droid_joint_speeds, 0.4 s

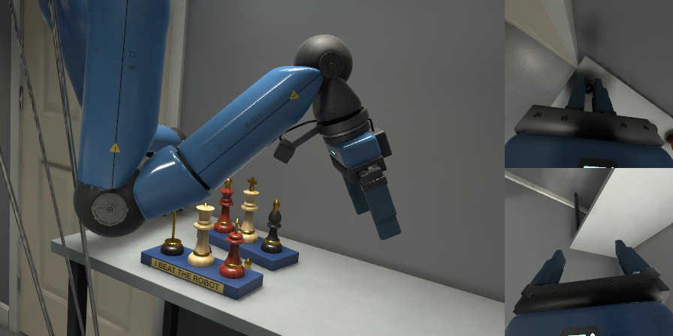R joints 26 -10 144 0 -107 4, 376 -358 281, 41 -20 -89, 49 87 3, 94. L joints 33 22 59 -8 -54 -163, 552 555 43, 32 34 -88, 73 -68 0, 18. Torso joints 784. Base. Camera -178 -814 467, 58 79 -19, 81 -57 10

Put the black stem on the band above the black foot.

[0.00, 0.00, 0.00, 0.00, 0.00, 0.00, 0.00, -0.11, -0.42, 1.02, 0.05, -0.59, -0.11, 1.00, 0.000, 0.000, 0.000, 0.000]
